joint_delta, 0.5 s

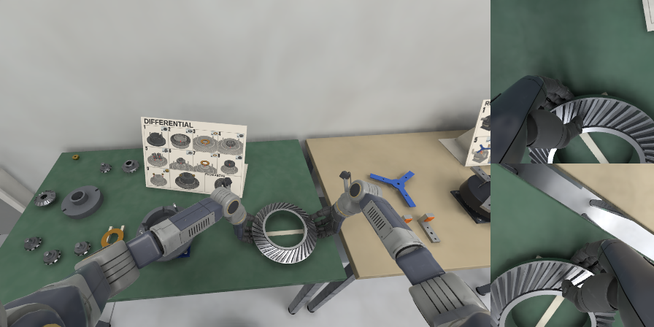R joints 43 42 -67 50 61 -73 88, 518 -207 51, 0 84 -54, 1 -54 -84, 30, tips 21 50 120, 21 96 125, 4 94 125, -13 98 122, -28 97 106. L joints 20 37 -75 62 49 -60 142, 494 -25 51, 21 -81 -55, 13 -53 84, 29, tips 21 -50 120, 22 -95 125, 4 -94 125, -13 -97 121, -28 -97 106. Torso joints 789. Base. Camera 113 3 799, 67 4 -74, 5 -100 0

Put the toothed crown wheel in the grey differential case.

R530494504577504452531488t500500500i500488501m500489500r500490501l500500500 L530492504573493473518488t500500500i500510501m500509500r500512501l500500500 T501 B500500500
